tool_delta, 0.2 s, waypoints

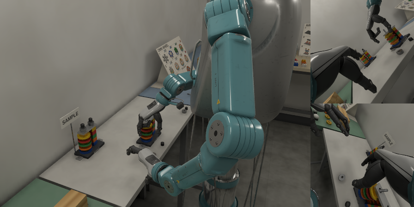R -25 598 963, 0 100 1, -97 0 -22, 38, tips 15 11 124, 15 84 126, 6 43 75. L -57 628 782, -41 77 49, 49 64 -59, 96, tips 15 12 123, 21 -106 124, 4 -106 125. Base. Camera 710, 0 44 90, 100 0 0

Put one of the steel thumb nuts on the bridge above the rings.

R515493532500500488496t500500501i501500500m500500500 B500500500
